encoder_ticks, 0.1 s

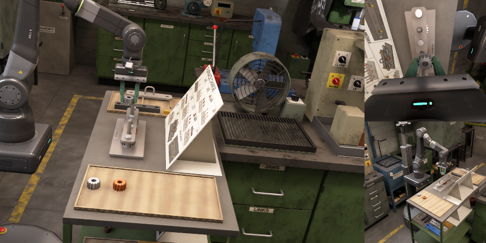R joints -9 19 94 -1 67 96, 470 -6 170, 0 -1 -100, -100 -4 0, 38. Torso joints 480. Base. Camera 540 -1416 737, 9 91 -41, 99 -3 13
1950,2262,3117,2040,2813,3144,38,480,0,0,2048

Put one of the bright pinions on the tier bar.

1883,2273,3099,2046,2822,3219,29,480,0,0,2048
